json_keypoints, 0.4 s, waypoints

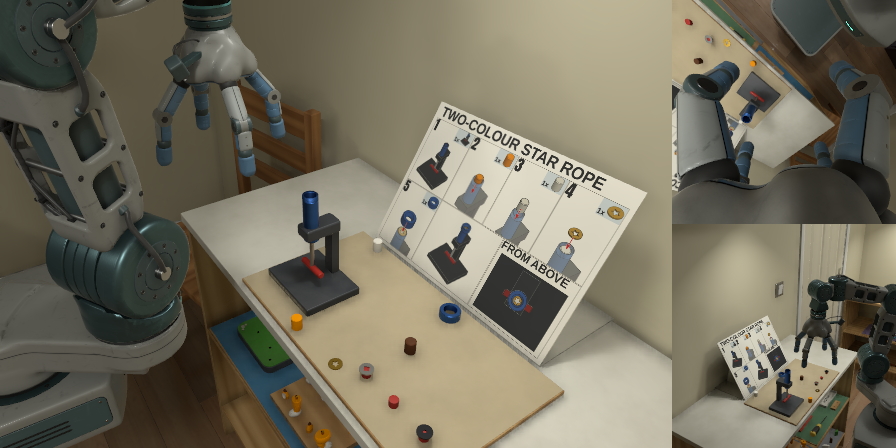R 385 64 1104, 0 1 -100, 0 100 1, 149, tips 0 -84 158, 84 0 158, 0 84 158, -84 0 158. Camera 152 -636 1440, 43 71 -55, 86 -51 0
{"arm": {"points": [385.0, 63.1, 1224.3, 384.8, -20.8, 1103.9, 384.9, 148.2, 1104.8], "thumb": [0.0, -83.6, 158.0], "index": [84.4, 0.0, 158.2], "middle": [0.0, 84.4, 158.2], "ring": [-84.4, 0.0, 158.2]}}

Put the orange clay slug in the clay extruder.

{"arm": {"points": [389.9, 50.5, 1187.7, 388.6, -17.7, 1067.6, 392.2, 119.2, 1067.9], "thumb": [0.0, -65.3, 157.3], "index": [67.1, 0.0, 157.5], "middle": [0.0, 67.1, 157.5], "ring": [-67.1, 0.0, 157.5]}}
